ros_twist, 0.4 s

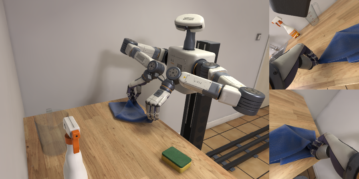R 471 81 55, 2 -2 -100, 77 -64 3, 0, tips 18 43 123, 21 60 125, 4 56 125, -12 53 121, -28 56 109. L 479 295 60, 7 1 -100, -97 -24 -7, 0, tips 14 -38 125, 21 -53 126, 3 -52 126, -13 -47 121, -28 -49 110. Camera 915 981 521, -41 -83 -38, -90 43 4

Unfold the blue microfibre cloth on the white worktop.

right_twist: {linear: {x: 0.016, y: -0.010, z: 0.075}, angular: {x: -0.08, y: -0.09, z: 0.35}}
right_gripper: {position: 0.000}
right_thumb: {thumb_x: 0.000, thumb_y: 0.000, thumb_z: 0.000}
right_index: {index_x: 0.000, index_y: 0.000, index_z: 0.000}
right_middle: {middle_x: 0.000, middle_y: 0.000, middle_z: 0.000}
right_ring: {ring_x: 0.000, ring_y: 0.000, ring_z: 0.000}
right_little: {little_x: 0.000, little_y: 0.000, little_z: 0.000}
left_twist: {linear: {x: 0.007, y: 0.024, z: 0.074}, angular: {x: 0.02, y: -0.07, z: -0.17}}
left_gripper: {position: 0.000}
left_thumb: {thumb_x: 0.000, thumb_y: 0.000, thumb_z: 0.000}
left_index: {index_x: 0.000, index_y: 0.000, index_z: 0.000}
left_middle: {middle_x: 0.000, middle_y: 0.000, middle_z: 0.000}
left_ring: {ring_x: 0.000, ring_y: 0.000, ring_z: 0.000}
left_little: {little_x: 0.000, little_y: 0.000, little_z: 0.000}
